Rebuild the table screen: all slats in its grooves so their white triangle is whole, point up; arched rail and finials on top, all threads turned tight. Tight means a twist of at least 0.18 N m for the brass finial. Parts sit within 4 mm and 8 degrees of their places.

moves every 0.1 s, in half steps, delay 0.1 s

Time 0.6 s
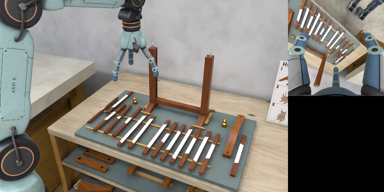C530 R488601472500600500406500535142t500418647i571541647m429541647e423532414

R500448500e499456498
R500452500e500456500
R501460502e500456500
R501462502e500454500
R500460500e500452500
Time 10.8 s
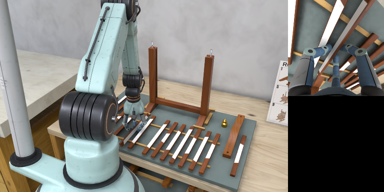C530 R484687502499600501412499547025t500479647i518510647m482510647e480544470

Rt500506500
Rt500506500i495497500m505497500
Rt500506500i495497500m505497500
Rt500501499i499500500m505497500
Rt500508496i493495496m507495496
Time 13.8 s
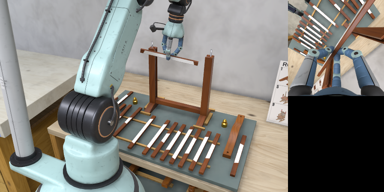C530 R525607525484599499535506593004t500487646i505507643m495507644e494530451

R525472524497512500500
R511490514
hold
hold
hold
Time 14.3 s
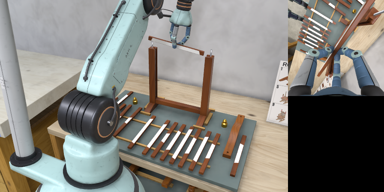C530 R531599529483599498546509588004t500487646i505507643m495507644e498536456

hold
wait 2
R518508531
R533516558
R531520554502500499500
R519516536
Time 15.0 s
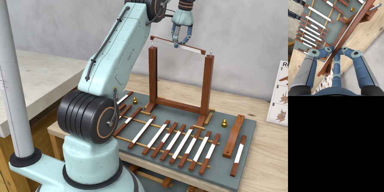C530 R535601535483599498546509589004t500487646i505507643m495507644e502546462

R508512514
R502514503500500500500
R503516500
R503520500498500501500
R504516499496500495500
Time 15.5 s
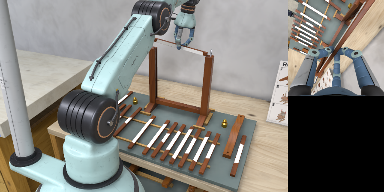C530 R538605540484599499546508589004t500487646i505507643m495507644e505555467

R503516498496500491500
R500516500494500489500
R500518500494500489500
R498524501496500491500
R496526501496500491500
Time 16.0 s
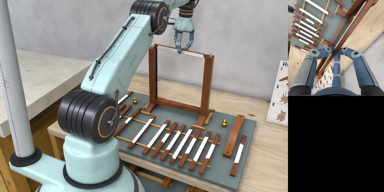C530 R538610540491599495546509588004t500487646i505507643m495507643e503554467

R498516501
hold
R500500500
R500500500
hold
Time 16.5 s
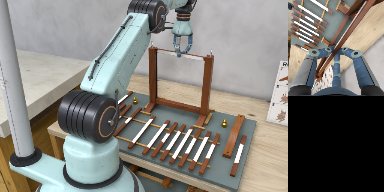C530 R538614540495600493547509588003t500487646i505507643m495507644e501554468

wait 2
R500518500499500498500
R498540501496500495500
R498566501
R498586501
R500598500
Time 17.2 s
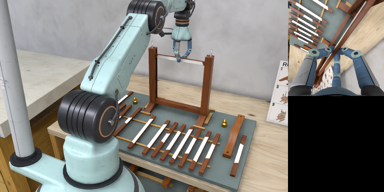C530 R538624540497600491547509588003t500487646i505507643m495507644e501555469

R500600500
R500600500
R500598500
R500598500
R500598500
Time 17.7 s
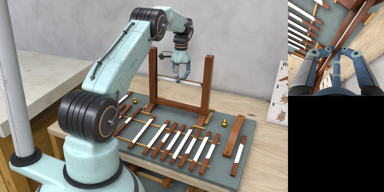C530 R538649540497600491547510588003t500487646i505507643m495507644e502562472

R500594500
R500586500
R500564500
R500538500i472480472m528480472
R499518498t500523486i480485482m520485482
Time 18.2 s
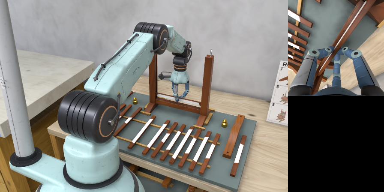C530 R538673540497600491547509588003t500487646i505507643m495507644e504575476

R500506500t500506495i497495496m503495496
Rt500494500i511503503m489503503
Rt500492500i512503503m488503503
Rt500493500i511503503m488503503
Rt500496501i507502502
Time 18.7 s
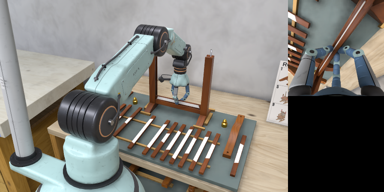C530 R538676540497600491547509588016t500482646i512509645m488509645e504576476

Rt500500501m496502501
Ri504502501m497501501
Rt500501500m498501501
Ri504502502
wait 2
R498488501
